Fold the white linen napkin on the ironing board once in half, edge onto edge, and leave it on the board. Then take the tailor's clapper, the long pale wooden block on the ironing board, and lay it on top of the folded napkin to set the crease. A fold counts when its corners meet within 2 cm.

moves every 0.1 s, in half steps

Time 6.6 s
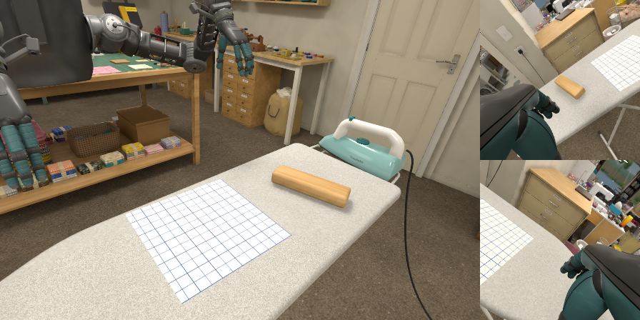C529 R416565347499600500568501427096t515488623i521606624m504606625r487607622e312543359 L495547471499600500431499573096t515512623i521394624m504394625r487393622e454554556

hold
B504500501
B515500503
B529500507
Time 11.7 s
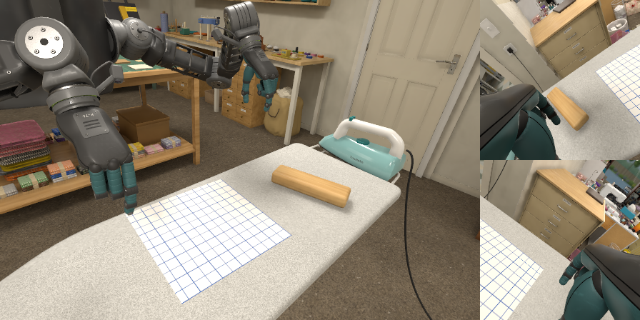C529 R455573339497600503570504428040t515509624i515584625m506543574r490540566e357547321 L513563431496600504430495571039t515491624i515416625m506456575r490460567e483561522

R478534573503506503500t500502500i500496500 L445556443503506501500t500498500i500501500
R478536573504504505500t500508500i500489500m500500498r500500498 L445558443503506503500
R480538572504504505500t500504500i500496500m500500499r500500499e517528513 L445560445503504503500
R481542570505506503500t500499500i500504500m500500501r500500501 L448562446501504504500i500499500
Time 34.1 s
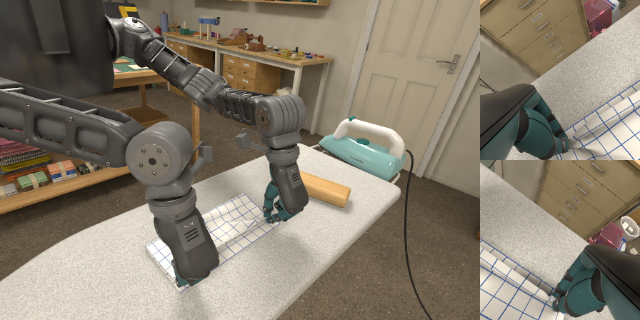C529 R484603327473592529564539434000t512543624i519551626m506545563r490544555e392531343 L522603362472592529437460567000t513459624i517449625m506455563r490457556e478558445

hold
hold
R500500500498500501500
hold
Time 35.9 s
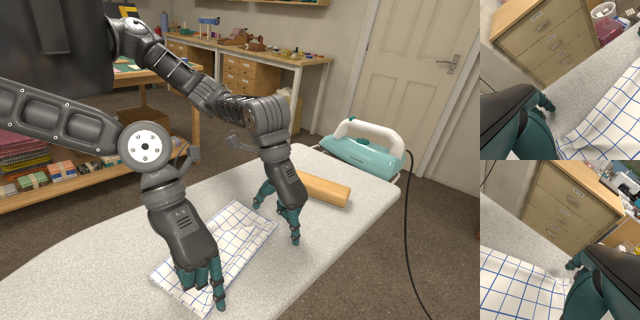C529 R487601323496600504569506428076t515488623i516614620m506544574r490540566e385524337 L524603360488598513432483571068t515505624i515388621m506457574r490460566e480565454

R504470494487500486500i499492503e485488486 L508492493478500478500i500509503
R501454497i500493503e485490488 L508486493478500480500i500513504
R496444499i500497501e487478492 L504470494487500487500
R491436503 L504454499496502495500i500505502e511486507
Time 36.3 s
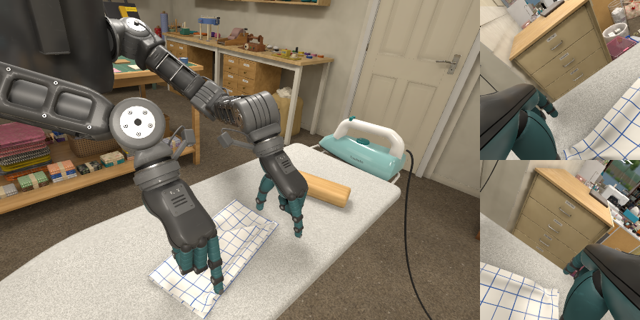C529 R487591323500600500569500427072t515488623i515605624m506543574r490540566e382520335 L525598359500600501431499573061t515505624i515400625m506457574r490460566e480570460

R474428505 L505452503499510496500e515478508
R456426508 L508460512501520496500
R441434512 L512466523501530496500
R429444516 L520468535501536496500
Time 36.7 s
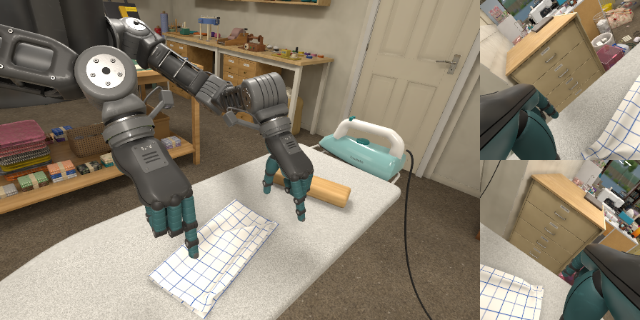C529 R479578325501600500569500427070t515488623i515602625m506543574r490540566e372511330 L527590361503600500442501581061t515505624i515402626m506457574r490460566e484566463

R424452518 L527474543501536496500
R420460519501502502500 L530480545502536493500
R415466518 L531486547502536493500
R415472516 L531490549501536496500
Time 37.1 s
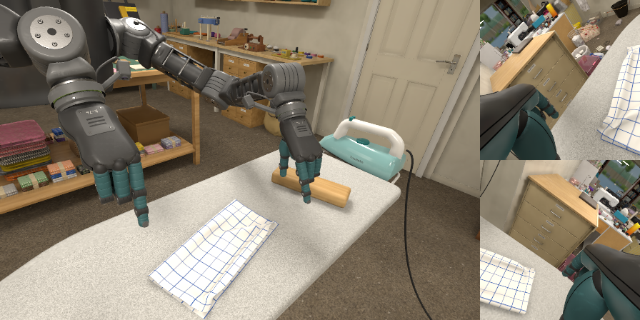C529 R459568329501600500568500427070t515488623i515602625m506543574r490540566e357504325 L535585372508600499469503595061t515505624i515402626m506456574r490460566e487564472

R421478516 L531494549501536496500
R431484515499500503500 L531498549502538493500
R446488510 L531500549502538493500
R460492507e465490497 L531502549500536494500
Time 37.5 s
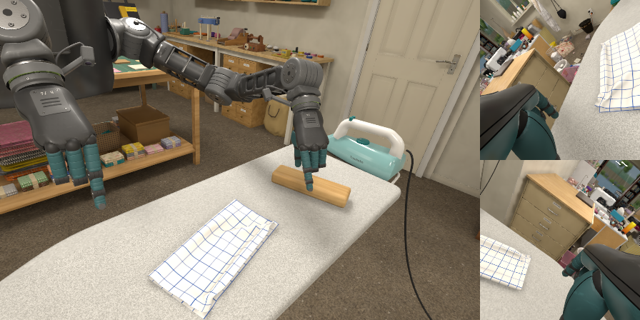C529 R446564332500600499568500427070t515488623i515602625m506543574r490540566e343502323 L542585382513599497497504600061t515505624i515402626m506456574r490460566e489562478

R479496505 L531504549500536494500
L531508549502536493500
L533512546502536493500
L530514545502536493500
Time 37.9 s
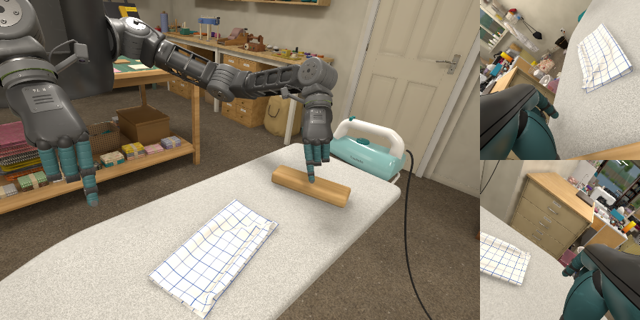C529 R444564332500600500568500427070t515488623i515602625m506543574r490540566e341500323 L548586391516599494520503598061t515505624i515402626m506456574r490460566e490560481

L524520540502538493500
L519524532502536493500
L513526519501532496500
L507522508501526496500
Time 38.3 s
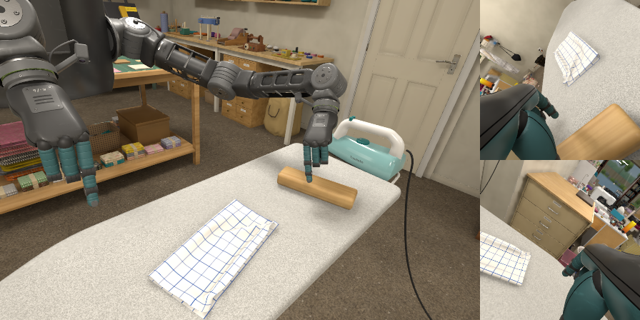C529 R444564332500600500568500427070t515488623i515602625m506543574r490540566e341500323 L553592398518598489547501588061t515505624i515402626m506456574r490460566e491558479

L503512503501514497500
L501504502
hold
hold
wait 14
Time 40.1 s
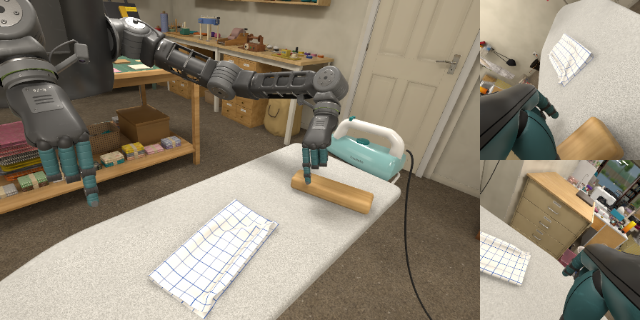C529 R444564332500600500568500427071t515488623i515603624m506543574r490540566e341500323 L553593398519598489550500586061t515505624i515402626m506456574r490460566e491557478

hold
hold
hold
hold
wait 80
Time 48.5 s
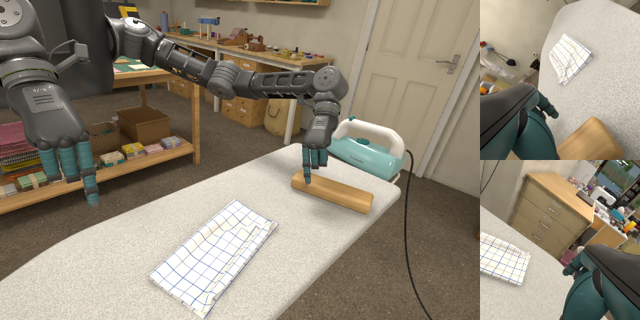C529 R444564332500600500568500427071t515488623i515604624m506543574r490540566e341500323 L553593398519598489550500586061t515505624i515402626m506456574r490460566e491557478

hold
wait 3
L521502493498502494500
L542502488494502489500
L551500483494500489500
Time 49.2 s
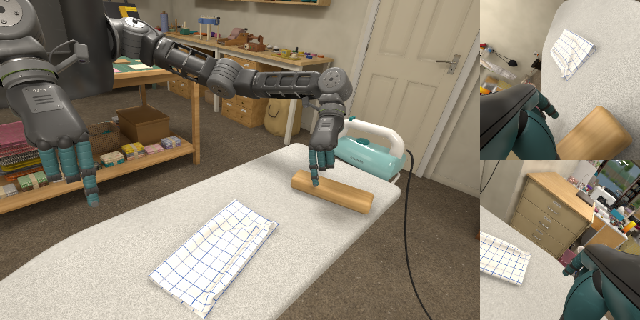C529 R444564332500600500568500427071t515488623i515604624m506543574r490540566e341500323 L559593397523596486551500586061t515505624i515402626m506456574r490460566e491555474

L547504484494500489500
L528524490
L509544497499500496500
L502548499
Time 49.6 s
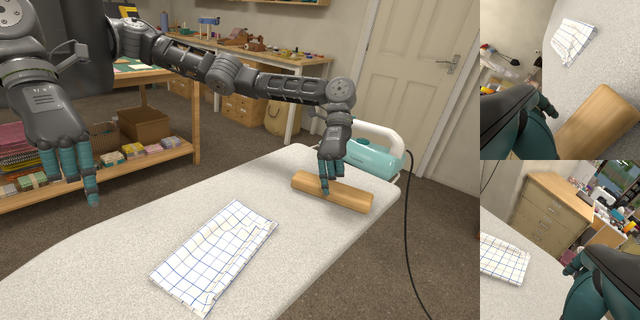C529 R444564332500600500568500427071t515488623i515604624m506543574r490540566e341500323 L564598395527595484551500586061t515505624i515402626m506456574r490460566e490550466

L500538500
L502518499
L500506500
hold
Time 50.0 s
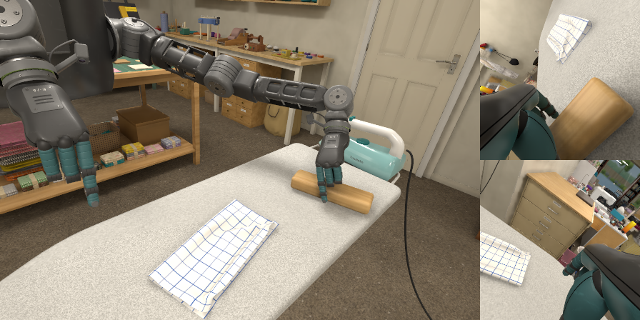C529 R444564332500600500568500427071t515488623i515604624m506543574r490540566e341500323 L564603395527595484551500586061t515505624i515402626m506457574r490460566e490551465

hold
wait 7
Lt501497500i500501500
Lt501488500i500511500
Lt500488500
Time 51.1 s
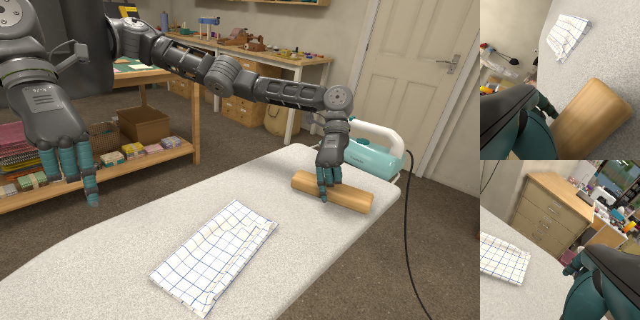C529 R444564332500600500568500427071t515488623i515604624m506543574r490540566e341500323 L564603395527595484551499586058t515503624i515403626m506457574r490460566e490552465

Lt500489500i500509499
Lt500488500i500509499
Lt500490500i500511500
Lt500494500i500506500m500500499r500500499
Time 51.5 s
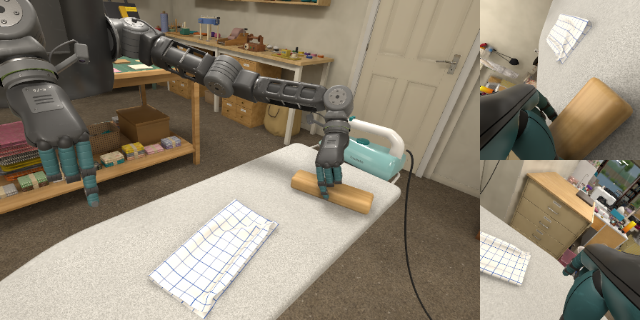C529 R444564332500600500568500427071t515488623i515604624m506543574r490540566e341500323 L564603395527595484551499586036t515488625i515417626m506456574r490460566e490552465

Lt501479497i502521498m500500497r500500497
Lt503464491i504535492
Lt503459489i504539489m500500497r500500497
Lt503458487i504542487m500500497r500500497
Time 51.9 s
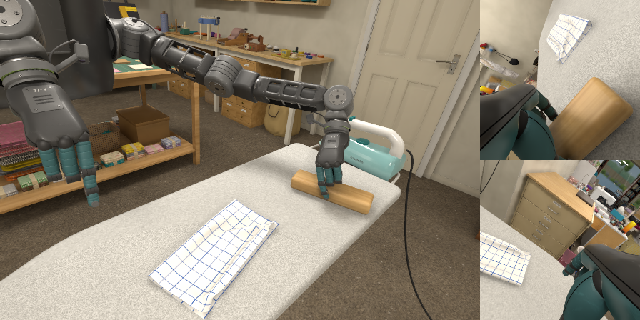C529 R444564332500600500568500427071t515488623i515604624m506543574r490540566e341500323 L564603395527595484551500586034t515486625i516418626m507456571r490460563e490552465

L500492500m500500497r500500497
L500480500m500500497r500500497
L500462500t504459487m500500497r500499497
L500444500
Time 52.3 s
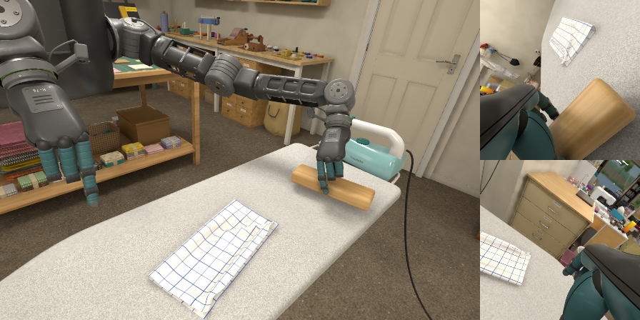C529 R444564332500600500568500427071t515488623i515604624m506543574r490540566e341500323 L564599395527595484551499586034t514486624i519418626m507456567r490460559e490551466

L502454499t505461488i501540488m500500497r500499498
L503478501t506463489i501539489m500500497r500499498
Lt506464490i502537490
L498500501t504465491i502536491m500499498r500499499
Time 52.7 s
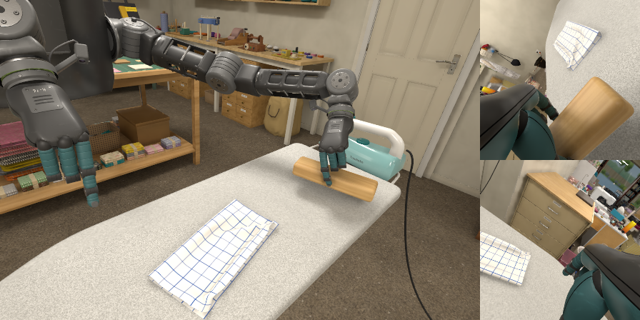C529 R444564332500600500568500427071t515488623i515604624m506543574r490540566e341500323 L564593395527595484551499586034t516486625i518418626m507456564r490458557e491549467

Lr500499499
hold
Lt503466491i504534491
Lt502468492i504532492
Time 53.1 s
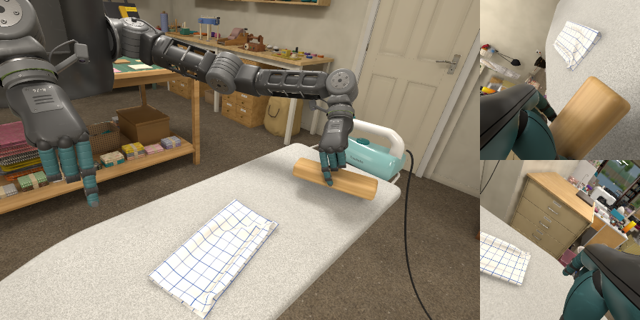C529 R444564332500600500568500427071t515488623i515604624m506543574r490540566e341500323 L564593395527595484551500586035t517486625i515418625m507455563r490457556e491549467

Lt501469493i504531493
hold
hold
Lt500469493
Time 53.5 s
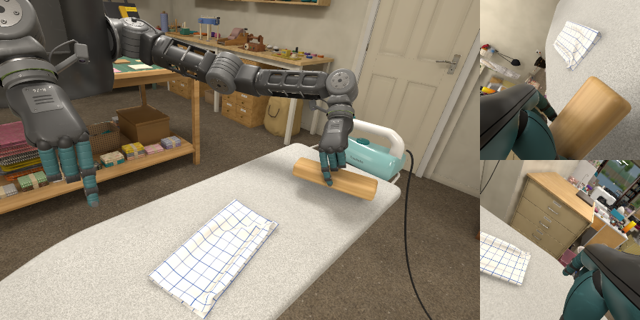C529 R444564332500600500568500427071t515488623i515604624m506543574r490540566e341500323 L564593395527595484551500586035t517487625i515418625m507455563r490457556e491549467

Lt500467492i503533492
Lt501465491i504535491
Lt502464490i505536490
Li505536491
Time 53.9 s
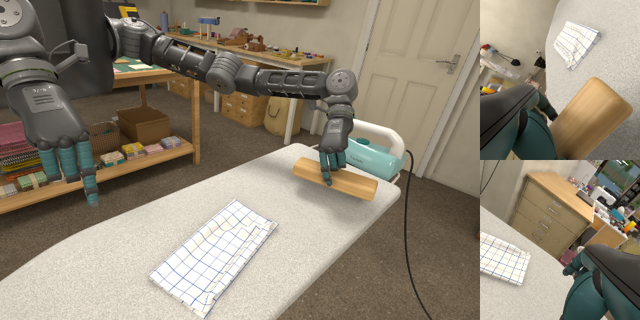C529 R444564332500600500568500427071t515488623i515604624m506543574r490540566e341500323 L564593395527595484551500586035t516487625i517418626m507455563r490457556e491549467

Li503536490
Lt503462489i502538489
hold
Li504537490
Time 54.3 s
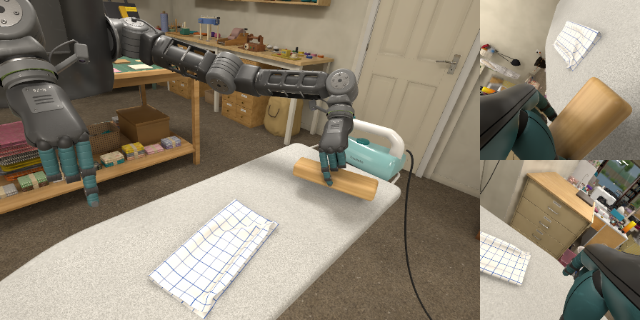C529 R444564332500600500568500427071t515488623i515604624m506543574r490540566e341500323 L564593395527595484551500586035t516486624i515418625m507455563r490457556e491549467

Lt503463490i504536490
Lt502464491i503536491
hold
hold
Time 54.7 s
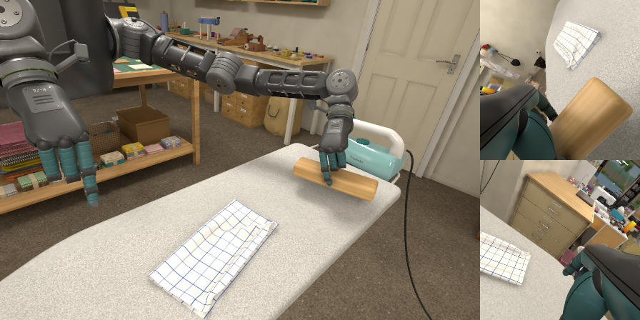C529 R444564332500600500568500427071t515488623i515604624m506543574r490540566e341500323 L564593395527595484551500586035t515486625i516418625m507455563r490457556e491549467

L489496491500490500500t503466492i503534492
L474492479500478500500i503533492
L458490470500470500500t503467492e495550553
L448490465500466500500e495542548
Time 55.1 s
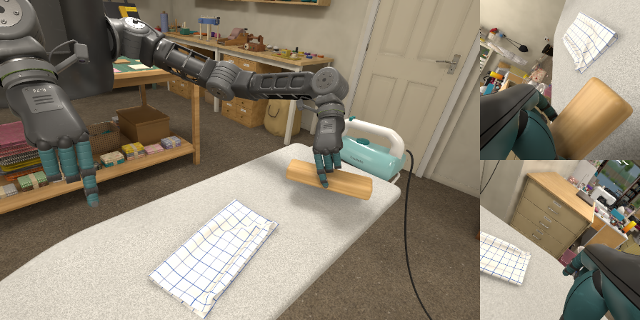C529 R444564332500600500568500427071t515488623i515604624m506543574r490540566e341501323 L559592391529595489539499592035t516487625i516418625m507455563r490457556e490557474

L445490462500466500500e494532538
L445490462498464501500t502465491i503534491
L445492462498464501500
L445494462498464501500
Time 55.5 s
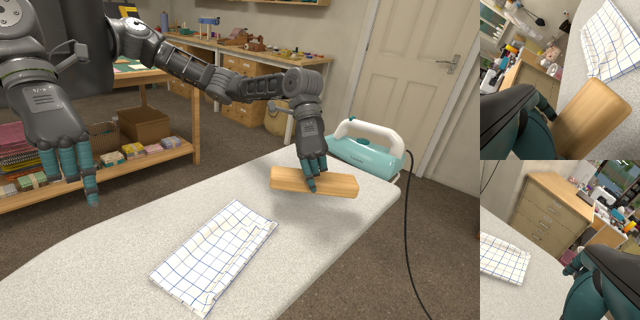C529 R444564332500600500568500427071t515488623i515604624m506543574r490540566e341501323 L547590384531595497513499599035t516487625i515418625m507455563r490457556e489563480

L446494459498464501500
L446494459498464501500
L447496461498464501500
L447498461500464500500t502466492i504533492
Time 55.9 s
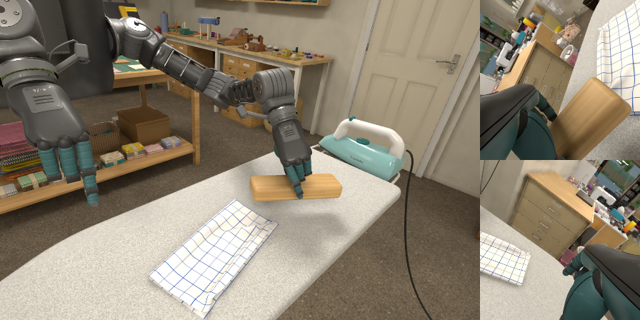C529 R444564332499600500568500427071t515488623i515604624m506543574r490540566e341501323 L534589374531595505483500599035t516487625i515418625m507455563r490457556e487566478

L447498461500464500500
L447498461500464500500
L447500461500464500500
L447502461500464500500t501465491i503534491
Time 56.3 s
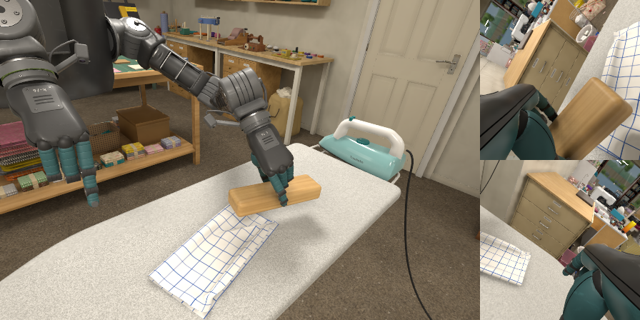C529 R444564332499600500568500427071t515488623i515604624m506543574r490540566e341501323 L522589367528595514457500591035t516487625i516418625m507455563r490457556e484568469

L446502459500464500500
L447504461500464500500
L447506461500466500500
L447510463500466500500
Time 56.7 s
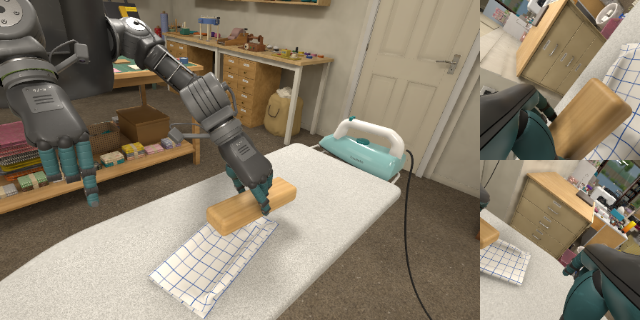C529 R444564332499600500568500427071t515488623i515604624m506543574r490540566e341501323 L510590358524595520435500576035t515487624i514418625m507455563r490457556e479569456

L447512463500464500500t503466492i504534492
L449516462500464500500
L454520465499470498500
L461524471499476498500
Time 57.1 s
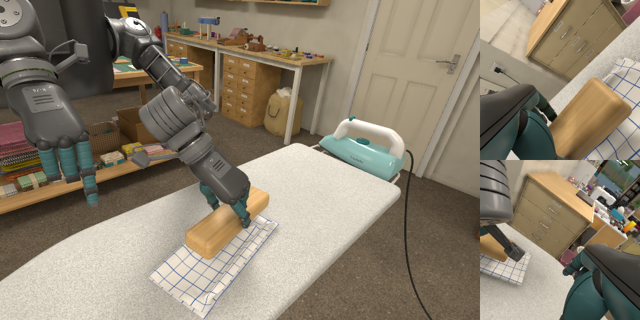C529 R444564332499600500568500427071t515488623i515604624m506543574r490540566e341501323 L500594352519595525420500560035t515487625i515418625m507455563r490457556e471569443

L473530482500486500500
L485532488
L494528496
L497524499500500500500
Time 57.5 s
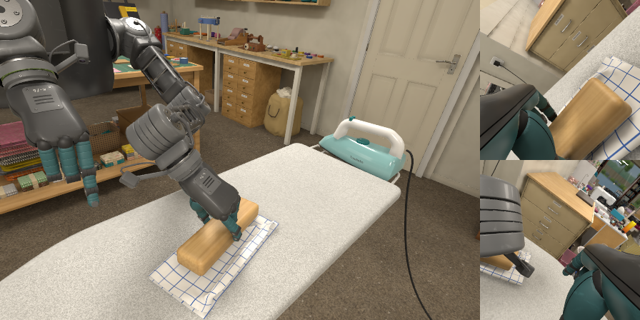C529 R444564332500600500568500427071t515488623i515604624m506543574r490540566e341501323 L496601349517595526416500555035t515487625i515418625m507455563r490457556e467570440

L500520500
L500514500
hold
hold
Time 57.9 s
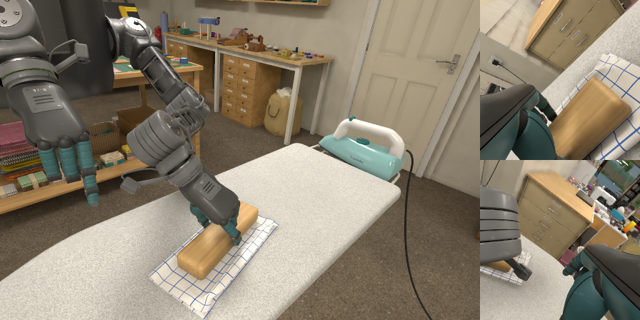C529 R444564332500600500568500427071t515488623i515604624m506543574r490540566e341501323 L496603349517595526416500555035t515487625i514418625m507455563r490457556e466571440

L500504500
hold
hold
hold
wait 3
